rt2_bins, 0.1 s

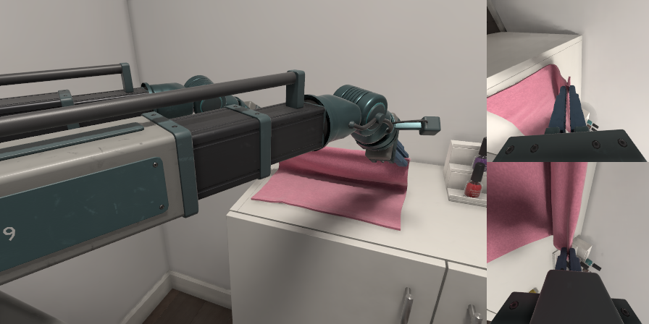R 710 -525 900, 74 -34 -59, 62 0 78, 4. L 711 -257 901, 74 -34 -59, 62 0 78, 5. Camera 28 -496 1175, 82 39 -41, 42 -91 -3

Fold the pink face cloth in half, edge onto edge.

0 128 128 126 128 128 128 255 128 128 125 128 127 128 233
